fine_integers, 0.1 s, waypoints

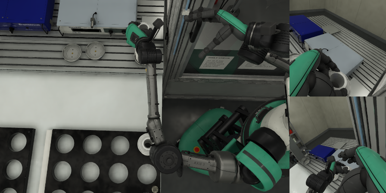R 446 122 1453, 41 73 -55, 90 -42 11, 96, tips 15 -12 123, 21 106 124, 4 106 125, -13 107 122, -28 104 102. L 666 119 1230, 23 -68 -70, -95 -32 0, 22, tips 14 -20 124, 14 -70 125, 6 -45 63, -10 -43 56, -22 -42 51. Camera 300 455 2061, 18 -17 -97, -68 -73 0
44624,12177,145283,-20227,-13717,-11735,9600,1495,-1195,12309,2112,10563,12425,394,10617,12531,-1255,10667,12163,-2814,10435,10223,66638,11903,122978,20575,-14867,8732,2241,1367,-1987,12403,1436,-6967,12513,643,-4488,6288,-1026,-4311,5600,-2199,-4197,5091

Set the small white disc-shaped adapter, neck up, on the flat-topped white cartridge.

44638,12093,145307,-20219,-13709,-11746,9600,1493,-1193,12310,2113,10562,12425,394,10616,12531,-1256,10666,12164,-2815,10434,10224,66666,11819,122090,20757,-14986,8512,659,1567,-4587,11702,1832,-4468,11713,643,-4491,6281,-1039,-4339,5589,-2162,-4193,5094
